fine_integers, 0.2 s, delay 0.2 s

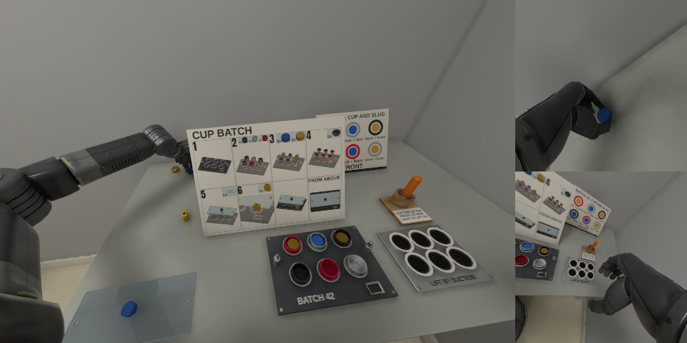R 300 -302 303, 0 0 -100, 100 0 0, 60, tips 15 10 124, 21 85 126, 4 85 125, -12 85 122, -27 83 111. L 597 475 19, 0 0 -100, -91 -41 0, 15, tips 15 -25 124, 15 -66 125, 6 -44 72, -10 -40 64, -21 -40 57. Base. Camera 155 27 461, 72 25 -65, 29 -96 -5
29959,-30163,30346,-22198,-22212,11,6038,1509,950,12430,2093,8488,12551,409,8488,12538,-1239,8495,12168,-2662,8325,11076,59654,47468,1937,26336,-17091,31,1497,1505,-2477,12424,1529,-6572,12485,643,-4375,7153,-1003,-4012,6364,-2097,-3960,5730,0,0,0

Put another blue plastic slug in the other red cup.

29970,-30174,30344,-22193,-22206,-6,6025,1521,919,12431,2096,8448,12553,406,8505,12537,-1244,8530,12168,-2759,8661,10867,59683,47495,6115,25934,-17684,21,23,1614,-3675,12235,1671,-5441,12278,648,-4384,6680,-996,-4001,5898,-2090,-3961,5450,9,13,-2
